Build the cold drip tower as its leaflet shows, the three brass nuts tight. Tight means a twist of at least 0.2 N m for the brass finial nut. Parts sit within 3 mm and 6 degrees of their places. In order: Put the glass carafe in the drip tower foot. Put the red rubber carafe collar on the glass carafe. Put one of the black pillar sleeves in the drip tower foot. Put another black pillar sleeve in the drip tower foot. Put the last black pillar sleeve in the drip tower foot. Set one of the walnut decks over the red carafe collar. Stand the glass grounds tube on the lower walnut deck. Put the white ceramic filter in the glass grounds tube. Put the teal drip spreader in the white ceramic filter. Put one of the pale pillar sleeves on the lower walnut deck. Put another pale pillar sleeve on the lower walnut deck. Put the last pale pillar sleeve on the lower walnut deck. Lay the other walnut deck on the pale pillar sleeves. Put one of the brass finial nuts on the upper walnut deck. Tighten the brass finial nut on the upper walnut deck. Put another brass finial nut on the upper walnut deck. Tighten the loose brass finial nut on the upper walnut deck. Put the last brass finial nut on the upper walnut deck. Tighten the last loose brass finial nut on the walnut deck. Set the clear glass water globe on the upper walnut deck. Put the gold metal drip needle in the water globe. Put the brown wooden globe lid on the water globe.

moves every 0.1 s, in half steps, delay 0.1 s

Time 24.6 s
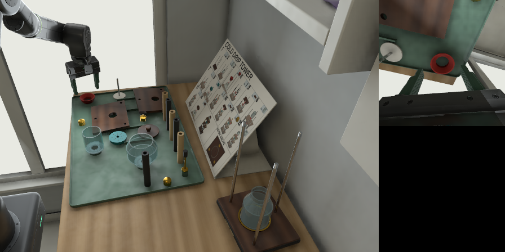C539 R406670513493599510418500443074e390555435

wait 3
R501500497
hold
R501498497
hold
R501498497
R501500497
R499508498
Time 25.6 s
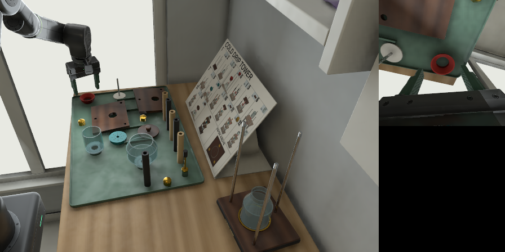C539 R406670513493599510418500443074e391555435

R497520499
R496536500
R495546503
R495540503
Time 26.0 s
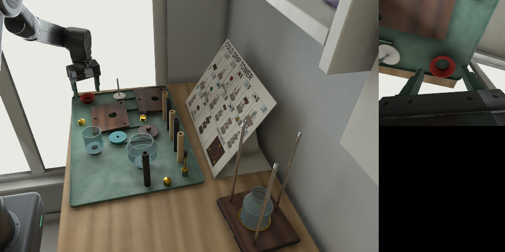C539 R406674513493599510418500443074e390558437

R496526502
R497510499
R499502498
hold
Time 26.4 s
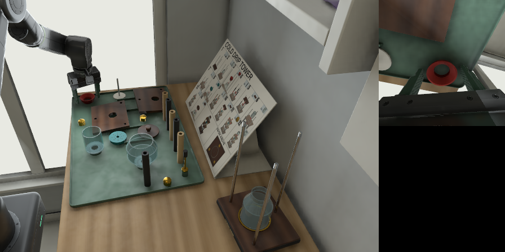C539 R405681513493599510418500443074e390561439

R501500497500500500460
R501498497500500500460
R501498497500500500460
hold
R499498498500500500460
R499500498500500500490
